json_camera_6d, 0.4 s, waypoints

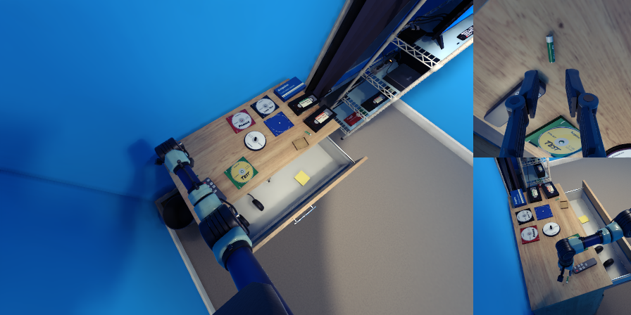R -227 62 755, 0 36 93, -3 -93 36, 28. Base. Camera 1631, 0 -36 -93
{"arm": {"position": [-0.227, 0.062, 0.755], "rotation": [-0.999, 0.032, -0.009, -0.033, -0.931, 0.364], "gripper": 0.028}, "base": [0.000, 0.000, 0.000]}

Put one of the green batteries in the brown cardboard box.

{"arm": {"position": [-0.227, 0.085, 0.809], "rotation": [-0.996, 0.080, -0.031, -0.086, -0.929, 0.359], "gripper": 0.028}, "base": [0.000, 0.000, 0.000]}
